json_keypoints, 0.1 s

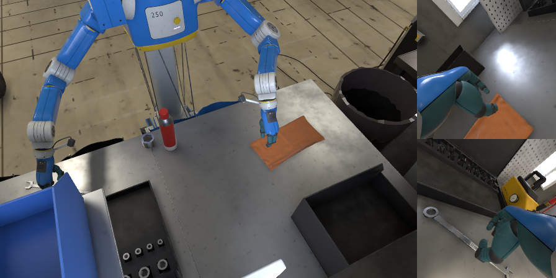R 539 -610 56, 0 0 -100, 84 -54 0, 15, tips 17 26 106, 17 69 108, 6 44 74. L 716 165 120, 1 0 -100, -99 12 -1, 17, tips 15 -24 124, 15 -69 125, 7 -43 74. Base. Camera 1191 -285 999, -53 23 -82, 41 91 -1
{"right": {"points": [539.1, -610.2, 175.6, 524.4, -600.5, 55.6, 554.2, -619.6, 55.6], "thumb": [17.2, 25.8, 105.9], "index": [17.3, 68.9, 108.0], "middle": [6.4, 43.5, 74.4]}, "left": {"points": [715.3, 164.3, 240.5, 697.6, 166.8, 120.4, 734.5, 162.3, 120.6], "thumb": [15.3, -24.2, 124.3], "index": [15.0, -69.3, 125.3], "middle": [6.6, -43.4, 73.8]}, "base": [0.0, 0.0, 0.000]}

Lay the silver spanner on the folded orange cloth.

{"right": {"points": [531.8, -610.3, 148.5, 516.6, -600.4, 28.6, 547.0, -619.5, 28.5], "thumb": [17.4, 25.6, 106.1], "index": [17.2, 68.3, 107.9], "middle": [5.6, 43.5, 74.6]}, "left": {"points": [715.2, 164.3, 240.5, 697.6, 166.5, 120.4, 734.3, 162.0, 120.6], "thumb": [15.3, -24.4, 124.3], "index": [14.8, -69.2, 125.3], "middle": [6.5, -43.2, 74.2]}, "base": [0.0, 0.1, 0.000]}
